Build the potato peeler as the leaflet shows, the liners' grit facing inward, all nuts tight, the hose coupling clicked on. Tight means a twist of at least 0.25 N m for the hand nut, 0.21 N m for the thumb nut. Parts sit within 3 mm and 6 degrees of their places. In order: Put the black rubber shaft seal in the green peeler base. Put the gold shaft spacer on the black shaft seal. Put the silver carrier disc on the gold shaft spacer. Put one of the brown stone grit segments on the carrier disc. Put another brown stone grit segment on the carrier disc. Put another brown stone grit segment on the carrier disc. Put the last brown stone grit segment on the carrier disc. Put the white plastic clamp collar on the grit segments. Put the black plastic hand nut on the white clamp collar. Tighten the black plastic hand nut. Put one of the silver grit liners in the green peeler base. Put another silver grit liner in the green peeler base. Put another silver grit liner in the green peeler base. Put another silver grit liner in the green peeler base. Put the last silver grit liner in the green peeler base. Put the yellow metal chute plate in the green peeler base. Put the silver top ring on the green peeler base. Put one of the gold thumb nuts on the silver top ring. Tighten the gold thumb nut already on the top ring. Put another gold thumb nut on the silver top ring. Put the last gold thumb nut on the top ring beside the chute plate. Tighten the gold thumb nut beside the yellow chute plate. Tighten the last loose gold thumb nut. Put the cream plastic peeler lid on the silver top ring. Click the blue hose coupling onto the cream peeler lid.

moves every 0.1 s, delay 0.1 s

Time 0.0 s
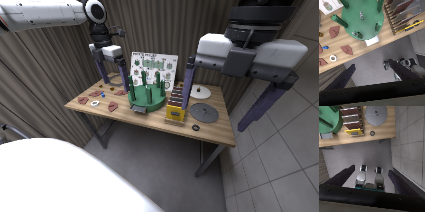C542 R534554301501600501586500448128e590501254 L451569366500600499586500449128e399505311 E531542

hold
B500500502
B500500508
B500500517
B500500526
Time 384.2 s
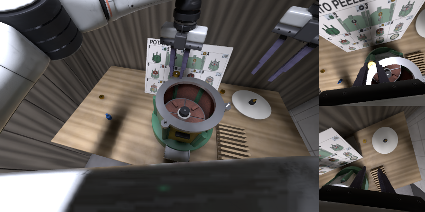C556 R593567330501600500572500431044e630529272 L519576345500600499586500450029e457517303 E497556

L501500500500553500500e500503501
L501500500500554500500e500502500
L500500500500554500500e500502500
L500500500500553500500e499502500
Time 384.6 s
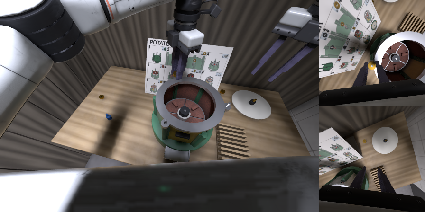C556 R593567330501600500572500431044e630529272 L520577344499600500523500403029e457519303 E497556

L500500500500553500500e499503501
L500500500500554500500e500503501
L500500500500554500500e500502500
L500500500499553500500e500502499
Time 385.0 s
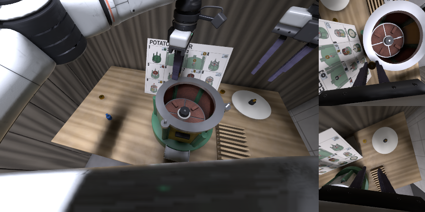C556 R593567330501600500572500431044e630529272 L520576344499600500445500416028e457520303 E497556

L501500500500553499500e500502501
L501500500500554500500e500502500
L501500500500554500500e500502500
L500500500500553500500e500502500
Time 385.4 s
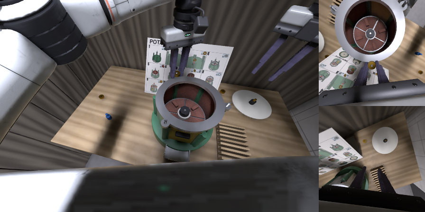C556 R593567330501600500572500431044e630528272 L520576343499600501402499482027e457521303 E497556

L500501500500552500500e500502500
L500500500500548500500e500501500
L501500500499541500500e500501500
L501500500499531500500e500501500
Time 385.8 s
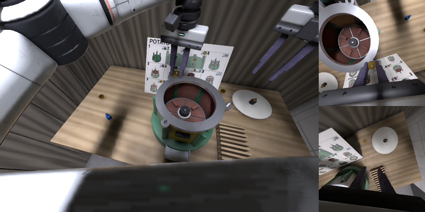C556 R593566330501600500572500431044e630528272 L519576343500600501416499554027e457521303 E497556

L501500500500522500500
L500500500500512500500
hold
hold
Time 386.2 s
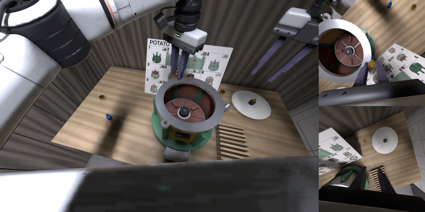C556 R593568330501600500572500431044e630529272 L519577343500600500434500575027e457522303 E497556

L501500500500500499514
L501500500500500500511
hold
hold
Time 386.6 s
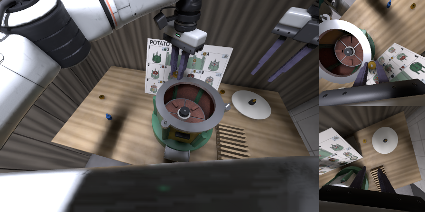C556 R593568330501600500572500431044e630529272 L519577343500600500434499575041e458522303 E497556

hold
hold
hold
hold
L499500500500492500500
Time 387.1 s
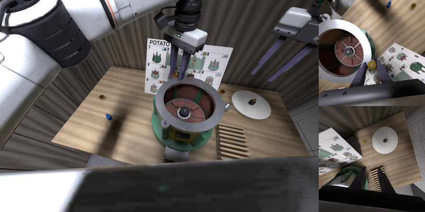C556 R593568330501600500572500431044e630529272 L519577343500600500434500575038e458522303 E497556

L499500500500483500500
L499500500500474500500
L500500500500466500500
L500500500500458500500e499497499
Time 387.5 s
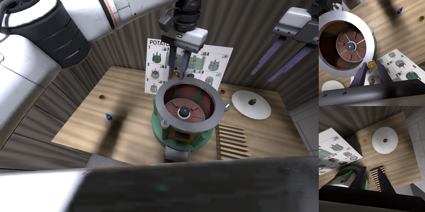C556 R593568330501600500572500431044e630529272 L519577343500600500411500546038e457522304 E497556

L500500500500452500500e499496499
L500500500500449500500e499497499
L500500500500449500500
L500500500500450500500
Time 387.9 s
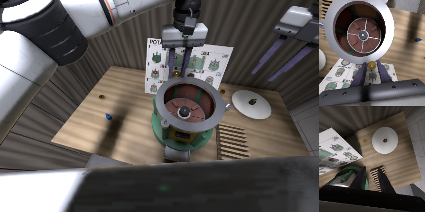C556 R593567330501600500572500431044e630528272 L520576343500600500407500464038e457520303 E497556

L500500500500450500500
L500500500500449501500e500496499
L500500500500449501500e500495498
L500499500500450500500e500497499
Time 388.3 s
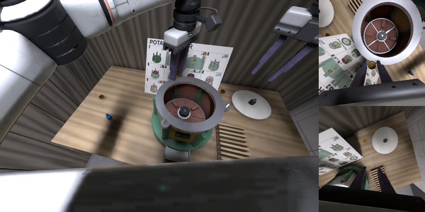C556 R593567330501600500572500431044e630528272 L520577344499600500458500409038e457519303 E497556

L500500500500450500500e499498499
L500499501500449500500
L500500500500449500500
L500501499500449500500
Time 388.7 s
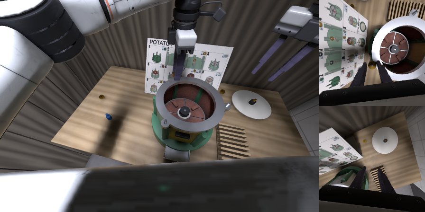C556 R593567330501600500572500431044e630529272 L520576345499600500524500403038e457519303 E497556

L500500500500450500500e500496499
L500499500500450500500e501495498
L500499500500449500500e501496499
L501500500500449500500e501497500
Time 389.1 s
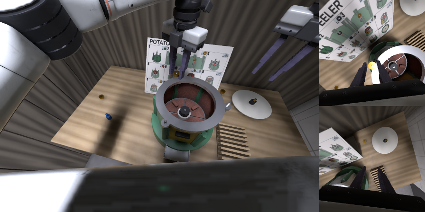C556 R593567330501600500572500431044e630528272 L519576345500600499585500447038e457517303 E497556

L500500500500451500500e501497499
L500501500500455500500e500498499
L500500500500461500500e500498500
L500500499500470500500e499498500
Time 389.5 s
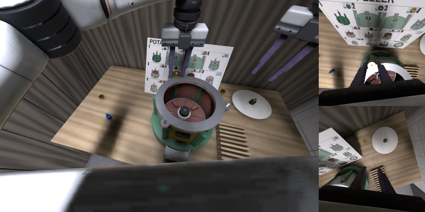C556 R593567330501600500572500431044e630529272 L519576345500600500599500513038e457516302 E497556

L500501499500480500500e499499500
L500500500500490500500e499499499
hold
hold
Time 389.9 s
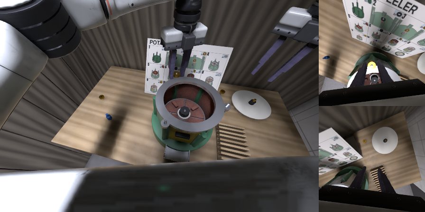C556 R593567330501600500572500431044e630529272 L519577344500600500595500531038e457516302 E497556

L500499500500500500500
hold
L500500500500500500462
hold
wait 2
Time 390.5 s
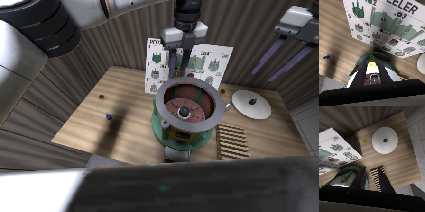C556 R593567330501600500572500431044e630529272 L519576344500600500595500531029e457516302 E497556

hold
hold
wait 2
L500500500500505500500
L500500500500511500500
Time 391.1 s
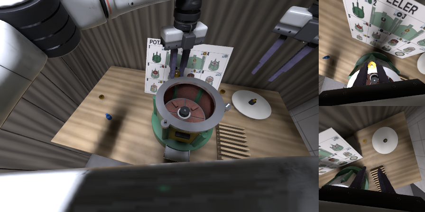C556 R593567330501600500572500431044e630529272 L519576344500600500596500529029e457516302 E497556

L500500500500517500500
L500500500499522500500
L500500500499528500500
L500500500500531500500
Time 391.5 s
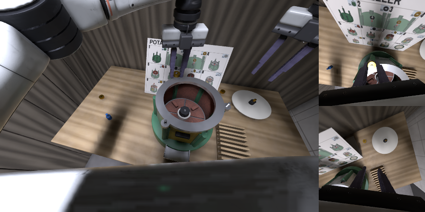C556 R593567330501600500572500431044e630529272 L519576344500600499599500490029e457517303 E497556

L500501500500532499500e498500500
L500501500500533499500
L500501500500533500500
L500501500500533500500
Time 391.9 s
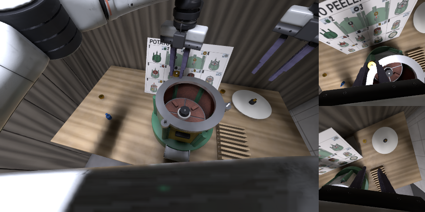C556 R593567330501600500572500431044e630528272 L519576345500600499583500444029e457517303 E497556

L500501500500530500500
L500501500500525500500
L500501500500519500500
L500501500500513500500
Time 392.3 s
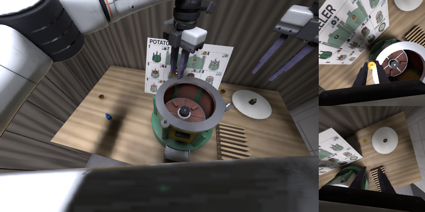C556 R593567330501600500572500431044e630528272 L520576344500600499558500419029e457518303 E497556

L500501500500507500500
hold
hold
L500501500500505500500e499497500
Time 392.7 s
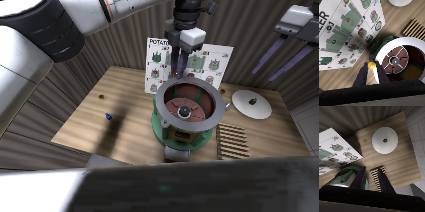C556 R593567330501600500572500431044e630528272 L520576344500600499555500416029e457519303 E497556

L500501500500510500500e500497500
L500500500500516500500
L500500500500522500500
L500500500500528500500
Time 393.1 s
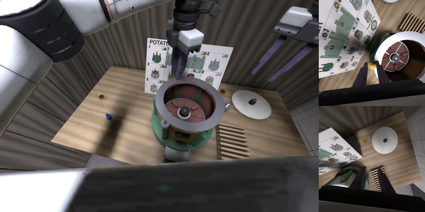C556 R593567330501600500572500431044e630529272 L520576344499600499533500406029e457519303 E497556

L500500500500531500500
L500500500500532500500
L500501500500532500500e500499500
L500501500500530500500
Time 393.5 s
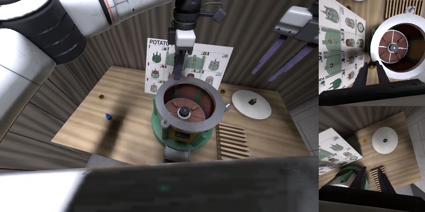C556 R593567330501600500572500431044e630529272 L520577344499600500486499401029e457519303 E497556

L500501500500526500500
L500501500500520500500
L500501500500513500500
L500501500500507500500
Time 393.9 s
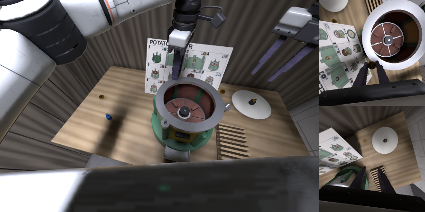C556 R593567330501600500572500431044e630529272 L520577344499600500457500410029e457520303 E497556

hold
hold
L500500500500504500500
L500500500500510500500
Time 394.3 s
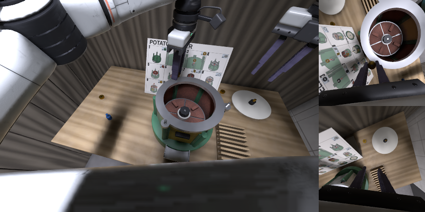C556 R593567330501600500572500431044e630529272 L520577344499600500453500412028e457520303 E497556

L500500500500517500500
L500500500500522500500
L500500500500527500500
L500500500500530500500e500499499
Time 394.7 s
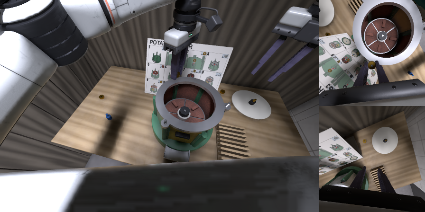C556 R593567330501600500572500431044e630529272 L520577343499600500427500431027e457521303 E497556

L500500500500529500500e500498499
L500500499500525500500e500499500
L500500499500520500500
L500500500500514500500
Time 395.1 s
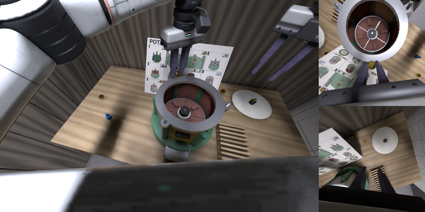C556 R593567330501600500572500431044e630528272 L520576343499600501407500462027e457520303 E497556

L500500500500507500500
L500500500500503500500
hold
hold
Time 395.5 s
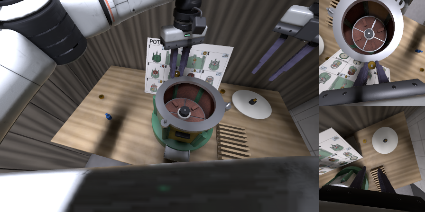C556 R593567330501600500572500431044e630528272 L520576343499600501405500468027e457520303 E497556

L500500500500502500500
L500500500500504500500
L500500500500506500500
L500500500500508500500
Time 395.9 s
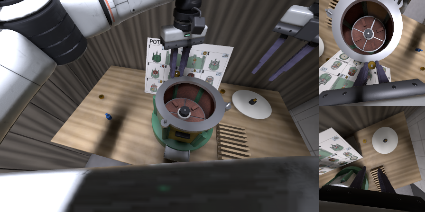C556 R593567330501600500572500431044e630528272 L520576343499600501404500472027e457520303 E497556

L500500500500509500500
L500500500500508500500
L500500500500507500500
L500500500500506500500
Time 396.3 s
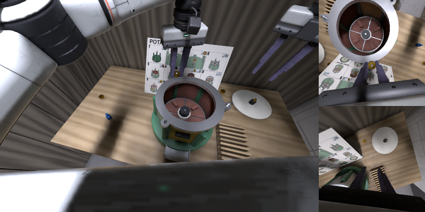C556 R593567330501600500572500431044e630528272 L520576343500600501402500482027e457520303 E497556

hold
hold
hold
L500500500500501500517
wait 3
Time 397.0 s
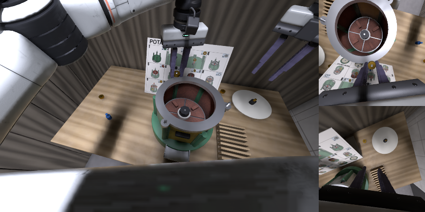C556 R593567330501600500572500431044e630528272 L520576343500600501401500485030e457521303 E497556

hold
hold
hold
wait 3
R501503504500501500500 L500494500
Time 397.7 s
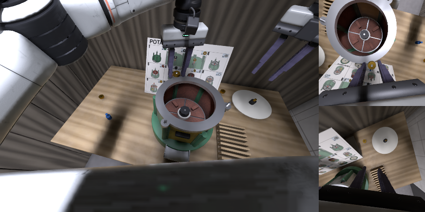C556 R593567330501600500572500431044e630528272 L520576343500600501401500486044e457521303 E497556

R503507509500502500500 L500487499
R504513516500503500500 L500481499
R505517522500505500500 L499477500
R507522527500506500500 L495478500500498500500
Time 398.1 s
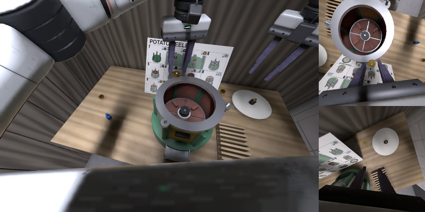C556 R595572337501600500568499427044e628530275 L520568343500600501401500486044e458517302 E497556

R509526533501507499500 L491483501500495500500
R509529536501508499500 L487491502499493500500
R509531538501509500500 L484498503499491500500e486496502
R509534537501508500500 L479501504500488500500
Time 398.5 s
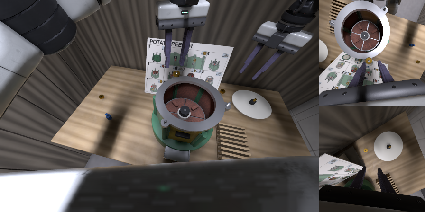C556 R599585352501600499559499419044e623533283 L514564344500600500403500476044e454514302 E497556

R508536534501506499500 L475501504500486500500
R506539527501504499500 L470502505500484500500
R504542521501502500500 L467502506500482500500
R503543517 L466503506499482500500
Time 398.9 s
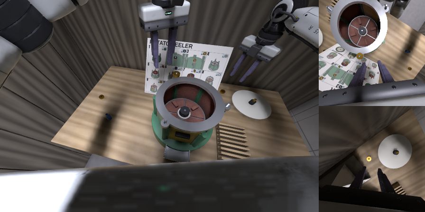C556 R601602364501600499554499416044e615538291 L502565346500600501412500453044e441515304 E497556

R502542513 L466503506499482501500e473500498
R501538508 L466504506500482501500e474499497
R501532504 L467503506500482500500e474501497
R500526502 L467504505500481500500e475503497
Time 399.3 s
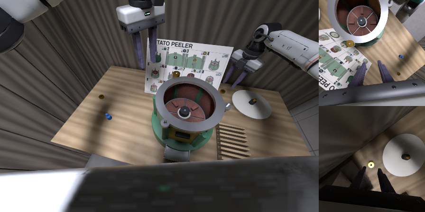C556 R602618368501600499554499416044e611545294 L487566349500600501428500430044e429516303 E497556

R499521502 L468506505500481500500e476503496
R499516501 L468509504499482500500e476504495
R500509500501501500500 L467511504499482500500
R500504500 L466514504500482501500
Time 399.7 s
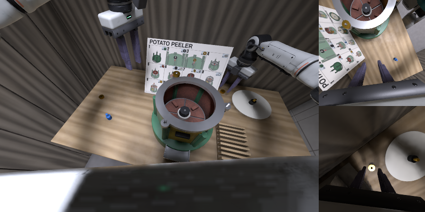C556 R602626368501600500553499415044e610548295 L473570351500600500451500413044e418518300 E497556

L466516504500482501500
L466518504500482500500
L466521504500482500500
L466523505500482500500
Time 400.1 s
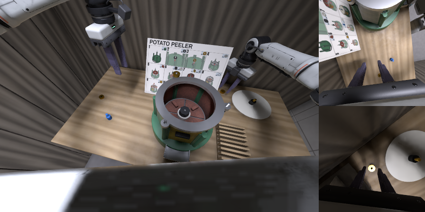C556 R602626368501600500553500415044e610548294 L458578353499600500477500403044e408523297 E497556

L467524505500482500500e481509491
L467524505500481500500
L466524504500481501500
L466525503500482501500
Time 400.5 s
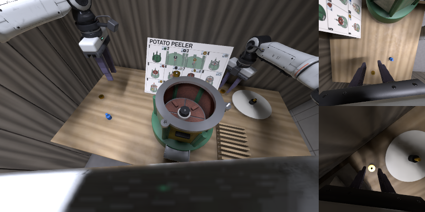C556 R602625368501600500553500415044e610548294 L443588355499600500505500400044e400527293 E497556

L467525503500482500500
L467525503500482500500
L467525503500482500500
L467523503500482500500e489507491
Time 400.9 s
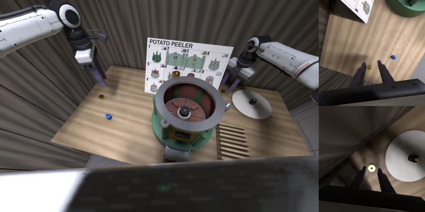C556 R602625368501600501553500415044e610548294 L428600357499600499533499405044e394533289 E497556

Re499497501 L468522504501483500500
L471523504500485500500
L475525503500487500500
L482529502500491501500
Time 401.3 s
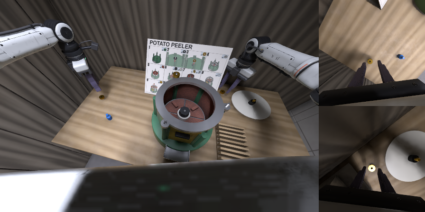C556 R602626369501600501553500415044e610548295 L415611358500600499554499416044e391537287 E497556

L490529501501495501500
L496526501
L499520501
L501514501500500500500
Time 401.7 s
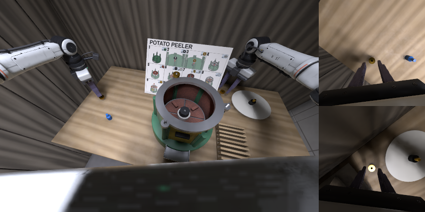C556 R602626368501600501553500415044e610548295 L412622359499600499558500418044e391542287 E497556

L501510500
L501505500
hold
L500500500
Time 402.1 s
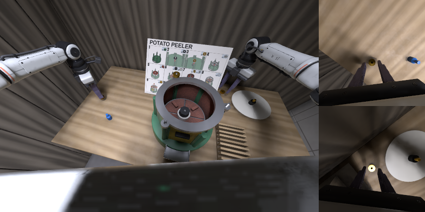C556 R602626368501600501553500415044e610548295 L413625359499600499558500418044e392543287 E497556

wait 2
R500502501 L500502500
R500504501 L500504500
R500508501500499500500 L501507500
R500511501 L502510500
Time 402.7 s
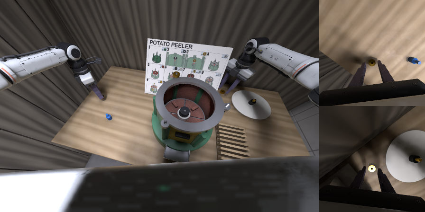C556 R602628369501600500553500415044e609549295 L413627359499600499558500418044e392544288 E497556

R501512501500499500500 L501511500
R501511501 L500511501
R500509501 L500509500
R500507501 L500506500
